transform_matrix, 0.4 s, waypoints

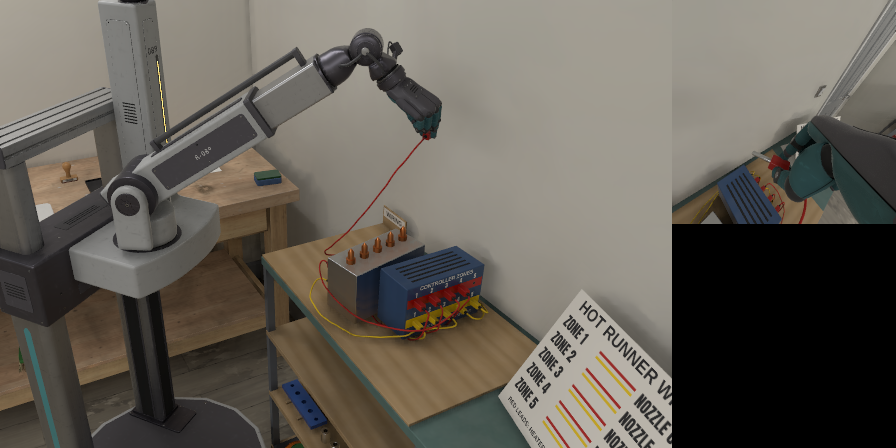R 655 240 1360, 5 32 -94, 99 -17 0, 0, tips 16 40 121, 16 64 122, 7 32 70, -8 29 64, -17 31 57. Base. Camera 1029 -1101 1884, -35 80 -48, 91 41 1
matrix: 0.159 0.986 0.055 0.655 0.931 -0.168 0.325 0.240 0.329 -0.001 -0.944 1.360; gripper: 0.000; thumb: 0.016 0.040 0.121; index: 0.016 0.064 0.122; middle: 0.007 0.032 0.070; ring: -0.008 0.029 0.064; little: -0.017 0.031 0.057
base: 0.000 0.000 0.000

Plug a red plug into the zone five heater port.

matrix: -0.174 0.983 -0.060 0.693 0.926 0.184 0.328 0.268 0.334 0.002 -0.943 1.320; thumb: 0.022 0.075 0.099; index: 0.024 0.022 0.100; ring: -0.008 0.029 0.063; little: -0.016 0.031 0.057
